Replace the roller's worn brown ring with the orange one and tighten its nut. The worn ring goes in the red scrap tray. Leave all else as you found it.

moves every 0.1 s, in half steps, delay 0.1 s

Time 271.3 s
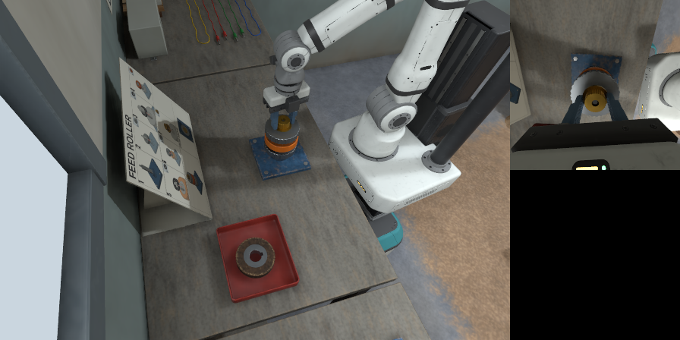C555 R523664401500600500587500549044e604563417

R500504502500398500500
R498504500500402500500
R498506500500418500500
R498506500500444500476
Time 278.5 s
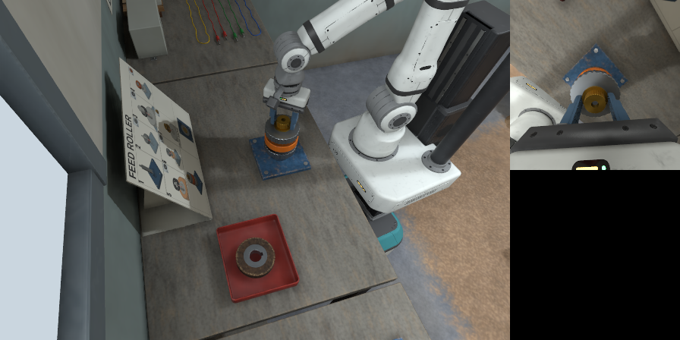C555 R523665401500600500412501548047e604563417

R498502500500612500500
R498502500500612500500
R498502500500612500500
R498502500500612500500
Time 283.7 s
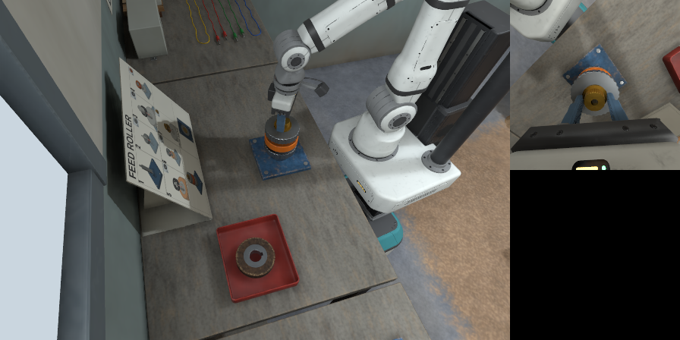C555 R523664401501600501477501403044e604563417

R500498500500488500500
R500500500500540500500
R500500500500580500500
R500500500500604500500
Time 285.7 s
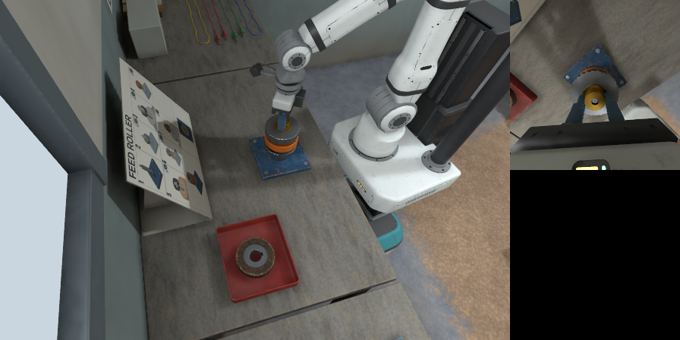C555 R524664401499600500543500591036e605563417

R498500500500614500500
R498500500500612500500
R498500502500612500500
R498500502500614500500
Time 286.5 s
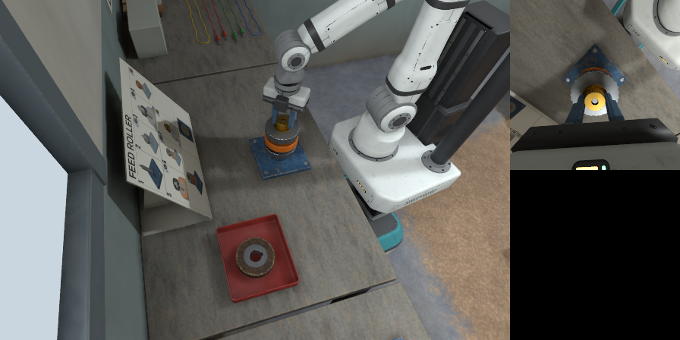C555 R523664401500600501586500449036e604563417

R500500502500594500500
R500500502500572500500
R500500500500542500500
hold
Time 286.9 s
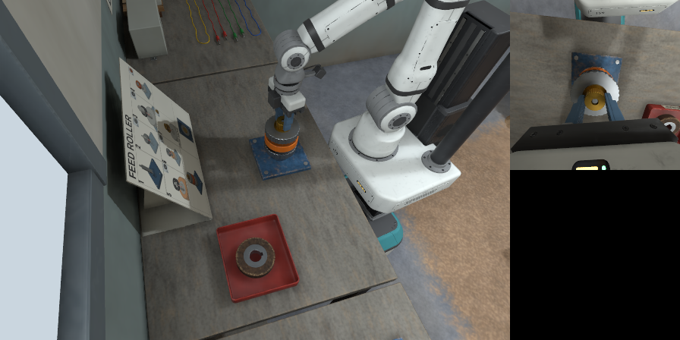C555 R523664401500600501540500408036e604563417

hold
hold
R500500500500472500514
R500500500500442500508
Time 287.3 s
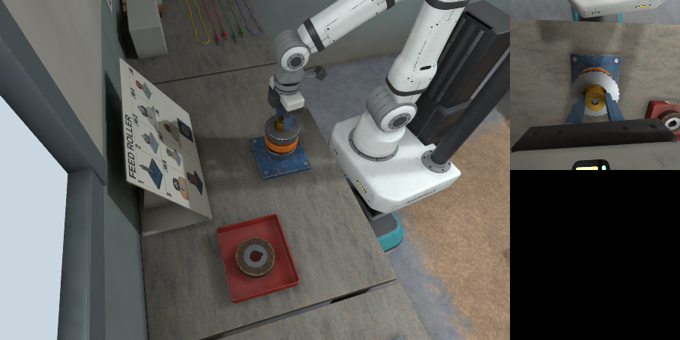C555 R523664401500600501539500408036e604563417

R500500500500416500500
R500500500500398500500
R500498500500388500500
R500498500500386500500
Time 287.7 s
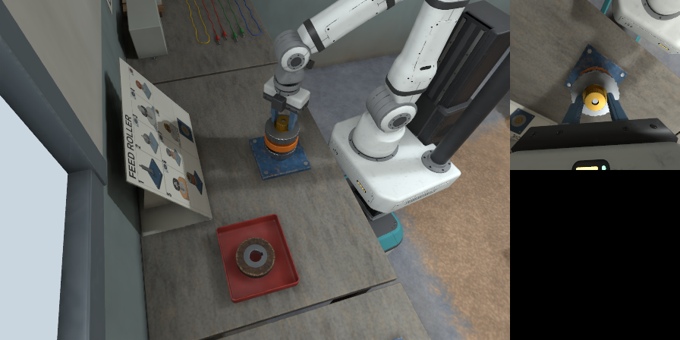C555 R523664401500600501587500451044e604563417

R500500500500386500500
R500502500500386500500
R500500500500386500500
R500500500500388500500
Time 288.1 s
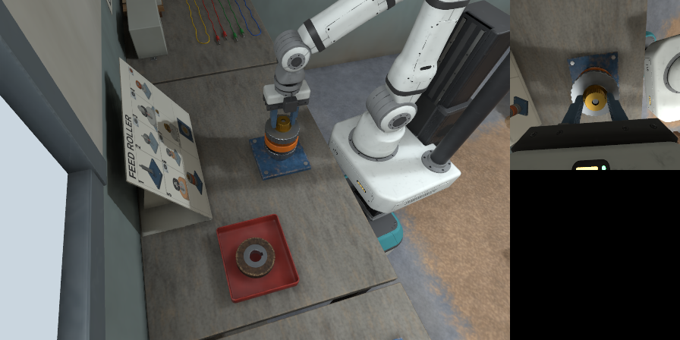C555 R523664401499600501595501532044e604563417

R500500500500388500500
R500500500500386500500
R500500500500386498500
R500498500500386498500
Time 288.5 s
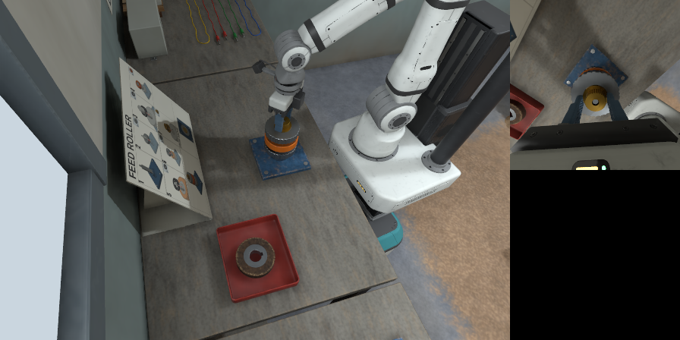C555 R523664401499600500540501592044e605563417

R500498500500386500500
R502498500500388500500
R502500500500388500500
R500500500500386500500
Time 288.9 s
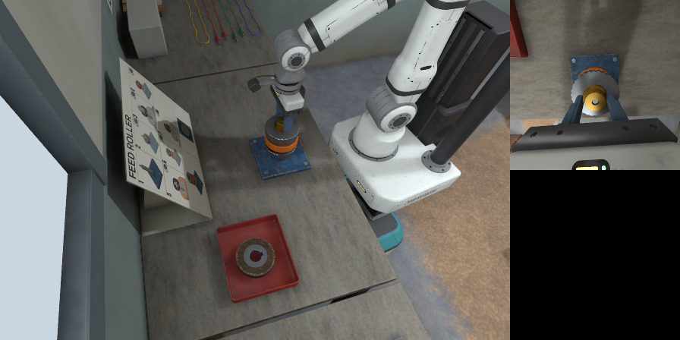C555 R524664401500600500459500591044e605563417

R500500500500386500500
R500500500500386500500
R498500500500386500500
R498500500500386500500
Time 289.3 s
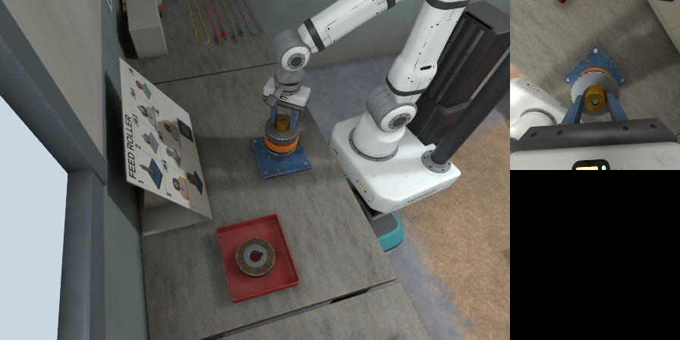C555 R523664401500600499405501530044e604563417

R500500500500386500500
R502500500500388500500
R502500500500388500500
R500500500500386500500
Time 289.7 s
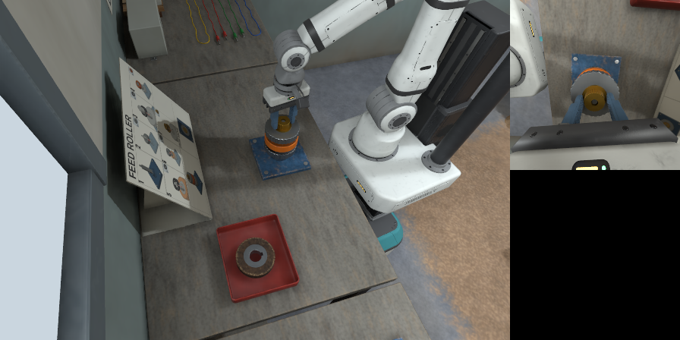C555 R523664401501600500413501450044e604563417

R500500500500386500500
R500500500500390500500
R500500500500406500500
R500500500500432500476
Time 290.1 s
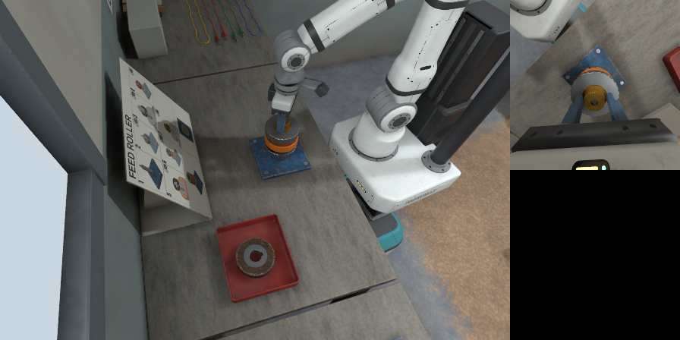C555 R523664401501600501477501403044e604563417

R500500500500486500500
R500500500500540500500
R500500498498582500500
R500500500500604500500
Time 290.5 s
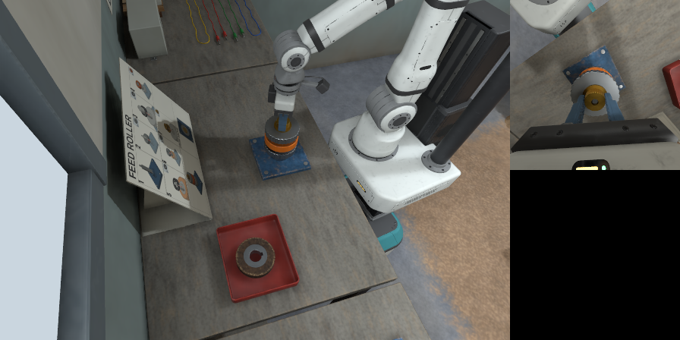C555 R523664401501600501476501403036e604563417

R500500498500614500500
R500500498500616500500
R500500498500614500500
R500500498500614500500
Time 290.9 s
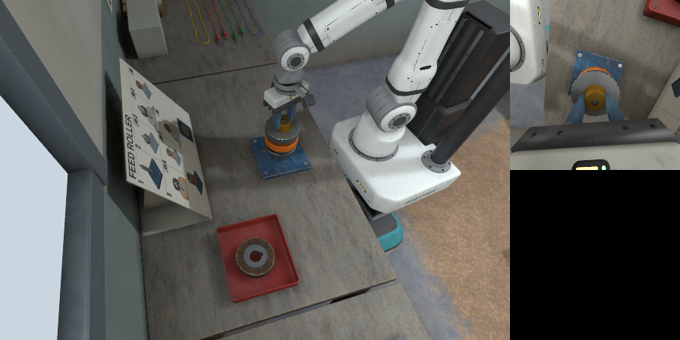C555 R523664402501600500412501452036e604563417

R500500498500614500500
R498500498500614500500
R498500498500614500500
R498500498500616500500
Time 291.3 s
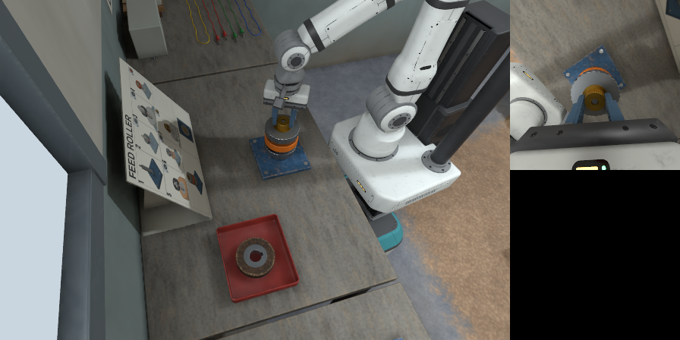C555 R523664402500600499405501532036e604563417

R498500498500616500500
R498500498500614500500
R498500500500614500500
R498498500500614500500
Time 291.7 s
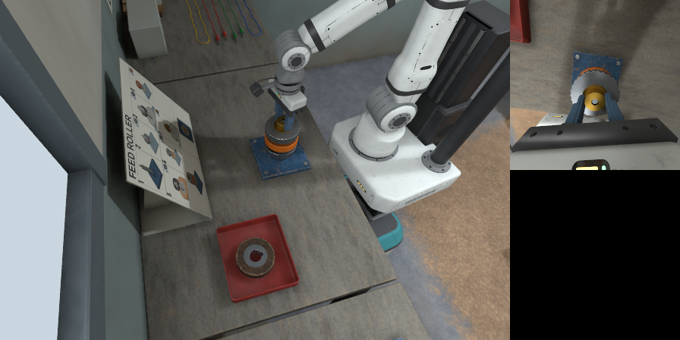C555 R524664401500600499461501592036e604563417

R498498500500614500500
R498498500500614500500
R498498500500614500500
R498498500500614500500
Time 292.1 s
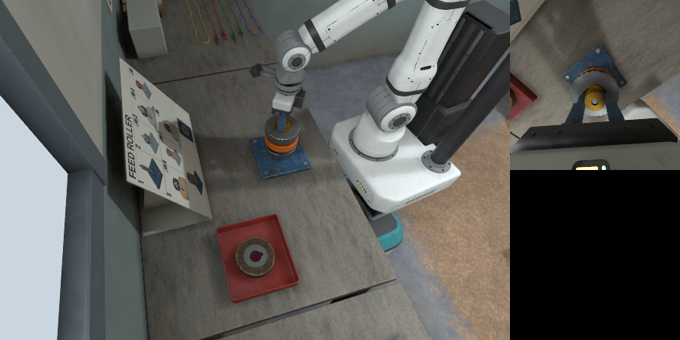C555 R524664401499600500542501591036e605563417

R498498500500614500500
R498498500500610500500
R500500500500490500500
R500500500500446500500
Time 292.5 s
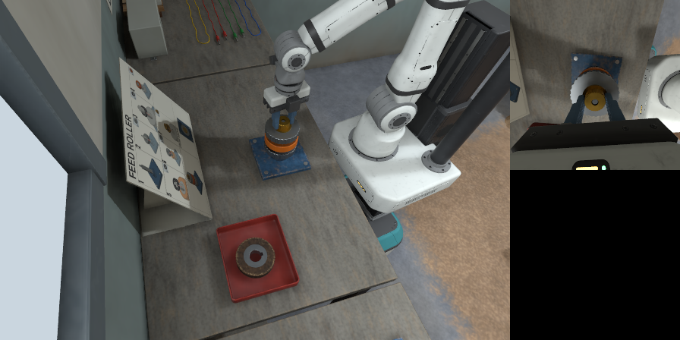C555 R523664401499600500591500541038e604563417

hold
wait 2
R500500500500500500533
R500498498
R500484498
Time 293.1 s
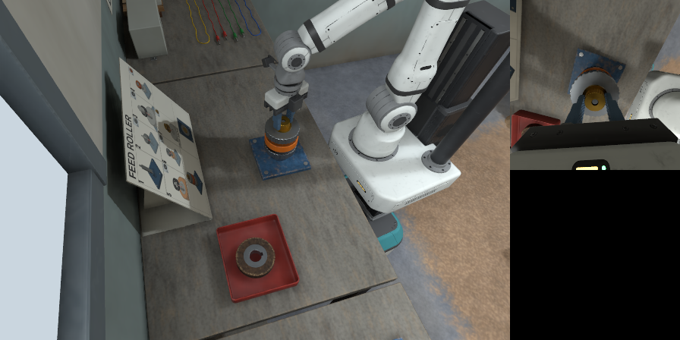C555 R523664401499600500578500562036e604563417

R502464498
R504438501
R506418501500500500540
R520410504500500500540
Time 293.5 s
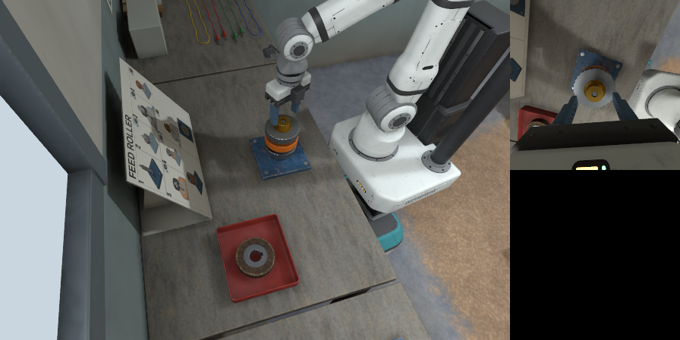C555 R524654401499600500578500562069e608563418

R537416507500500500536
R559434511
R569454513
R561474513
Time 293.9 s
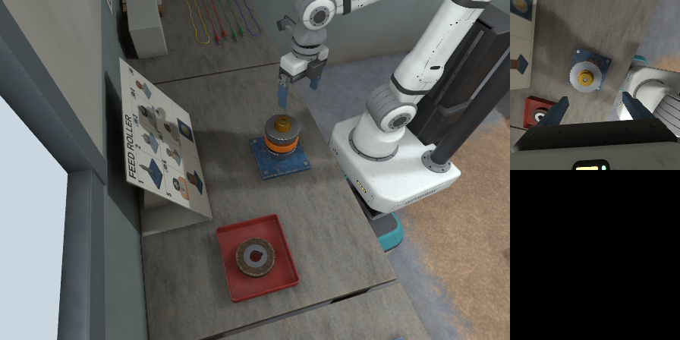C555 R533639403499600500578501562105e621564421

R541488510
R517496505
hold
R500500500
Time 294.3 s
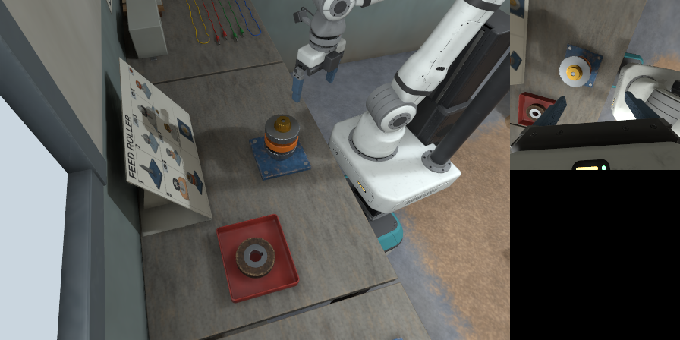C555 R541636404499600500578501562110e631567423

hold
hold
hold
hold
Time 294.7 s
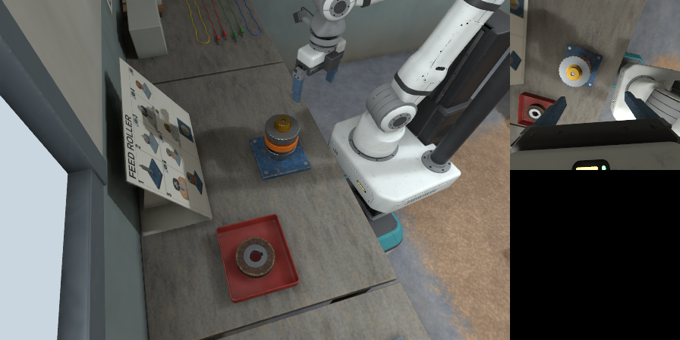C555 R541636404499600500578501562110e631567423

hold
hold
hold
hold
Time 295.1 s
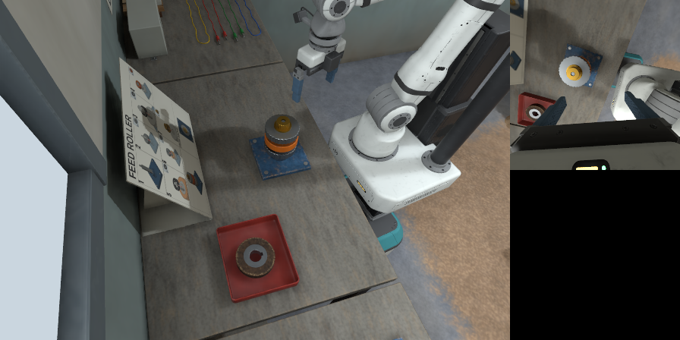C555 R541636404499600500578501562110e631567423

done
